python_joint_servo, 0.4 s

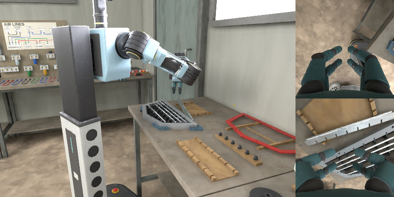R joints 55 29 -61 91 -119 99 17, 492 -117 110, -1 2 -100, -82 -57 -1, 36, tips 19 -26 111, 19 26 111, -19 26 110, -19 -26 110. L joints 73 78 -79 120 -96 86 -49, 400 323 163, 0 0 -100, 0 -100 0, 12, tips 18 14 131, 19 -14 131, -19 -14 131, -19 14 131. Torso joints 738. Base. Camera -518 -906 467, 66 69 -29, 72 -70 -2
right.servo_j([0.961, 0.498, -1.058, 1.586, -2.082, 1.729, 0.300])
right.gripper.move(0.036)
right.move_thumb(0.019, -0.026, 0.111)
right.move_index(0.019, 0.026, 0.111)
right.move_middle(-0.019, 0.026, 0.110)
right.move_ring(-0.019, -0.026, 0.110)
left.servo_j([1.274, 1.368, -1.387, 2.086, -1.677, 1.508, -0.850])
left.gripper.move(0.012)
left.move_thumb(0.018, 0.014, 0.131)
left.move_index(0.019, -0.014, 0.131)
left.move_middle(-0.019, -0.014, 0.131)
left.move_ring(-0.019, 0.014, 0.131)
torso.move(0.738)
base.move(0.000, 0.000, 0.000)

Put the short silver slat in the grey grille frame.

right.servo_j([0.925, 0.401, -0.967, 1.419, -2.176, 1.727, 0.800])
right.move_thumb(0.019, -0.027, 0.111)
right.move_index(0.019, 0.027, 0.110)
right.move_middle(-0.019, 0.026, 0.111)
right.move_ring(-0.019, -0.026, 0.111)
left.gripper.move(0.013)
left.move_thumb(0.019, 0.015, 0.131)
